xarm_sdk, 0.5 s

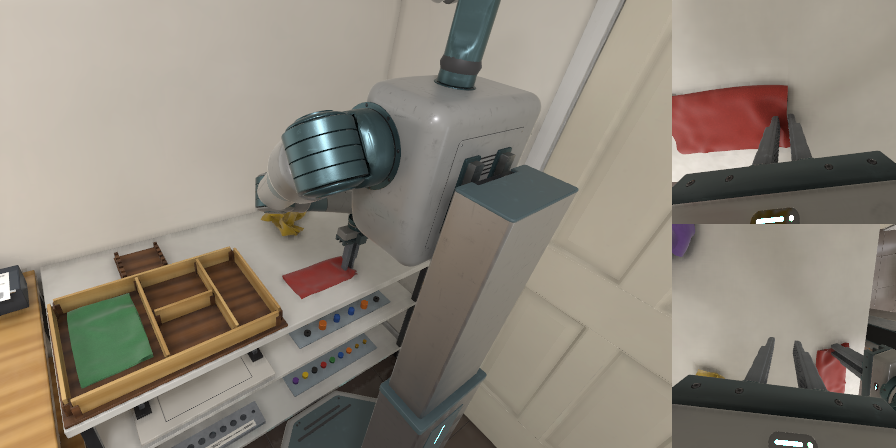R 571 -301 108, -22 13 -97, -91 33 25, 34. L 393 -176 3, 0 7 -100, -1 -100 -7, 15. Base. Camera -319 550 855, 62 -56 -56, -60 -79 12
right.set_servo_cartesian([570.5, -300.8, 107.9, 165.3, 2.6, -110.4])
right.set_gripper_position(223)
left.set_servo_cartesian([393.3, -176.0, 3.2, -176.2, 0.1, -0.6])
left.set_gripper_position(102)
base.move(0.0, 0.0, 0.0)

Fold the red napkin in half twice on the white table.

right.set_servo_cartesian([570.6, -300.8, 107.9, 165.3, 2.6, -110.4])
left.set_servo_cartesian([393.3, -173.5, -0.8, -175.0, 0.1, -0.7])
left.set_gripper_position(74)
base.move(0.0, 0.1, 0.0)
